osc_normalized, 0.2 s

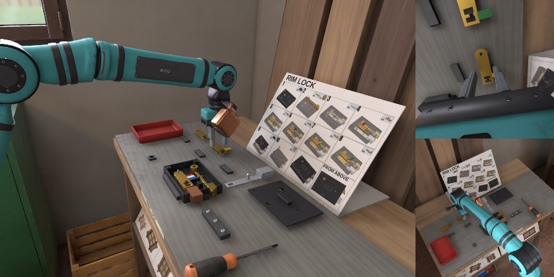R 866 121 54, 0 0 -100, 100 3 0, 36. Camera 464 -708 478, 37 84 -41, 92 -40 0

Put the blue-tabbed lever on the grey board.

[-0.121, -0.095, 0.049, -0.004, 0.002, 0.000, 0.29]
